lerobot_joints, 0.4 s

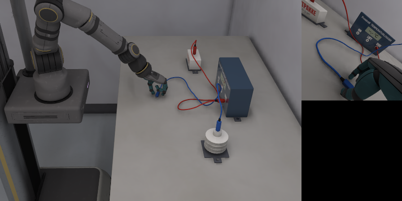R joints 69 23 67 130 94 -16 -95, 472 -15 13, 3 14 -99, 98 -21 0, 15, tips 13 20 104, 13 58 105, 6 36 62. Torso joints 492. Base. Camera 400 -1122 791, 3 80 -59, 100 -3 1
{"j1.pos": 68.9, "j2.pos": 22.9, "j3.pos": 67.3, "j4.pos": 130.4, "j5.pos": 94.1, "j6.pos": -15.6, "j7.pos": -95.5, "grip.pos": 18, "thumb_x.pos": 12.6, "thumb_y.pos": 20.1, "thumb_z.pos": 104.1, "index_x.pos": 12.7, "index_y.pos": 58.5, "index_z.pos": 105.4, "middle_x.pos": 5.7, "middle_y.pos": 36.4, "middle_z.pos": 62.2, "t1.pos": 491.5, "forward.pos": 0.0, "left.pos": 0.0, "turn_left.pos": 0.0}

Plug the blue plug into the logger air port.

{"j1.pos": 56.7, "j2.pos": 22.1, "j3.pos": 65.2, "j4.pos": 127.7, "j5.pos": 94.8, "j6.pos": -33.9, "j7.pos": -96.5, "grip.pos": 19, "thumb_x.pos": 12.8, "thumb_y.pos": 19.9, "thumb_z.pos": 104.2, "index_x.pos": 12.3, "index_y.pos": 58.7, "index_z.pos": 105.4, "middle_x.pos": 5.7, "middle_y.pos": 36.3, "middle_z.pos": 62.2, "t1.pos": 491.5, "forward.pos": 0.0, "left.pos": 0.0, "turn_left.pos": 0.0}
